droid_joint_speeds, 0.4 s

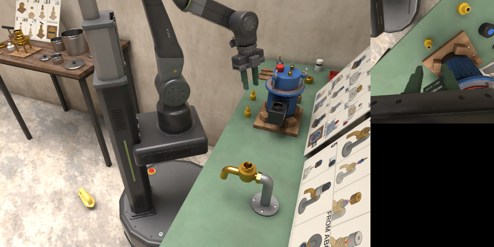R joints -5 1 118 -13 56 84, 345 -83 909, 12 -18 -98, 95 32 6, 35. Torso joints 320. Base. Camera -49 -948 1459, 12 78 -61, 98 -20 -6

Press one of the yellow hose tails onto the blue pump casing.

[-0.03, 0.28, 0.34, -0.29, -0.63, -0.28, 0.68, 0.000, 0.000, 0.000, 0.000]
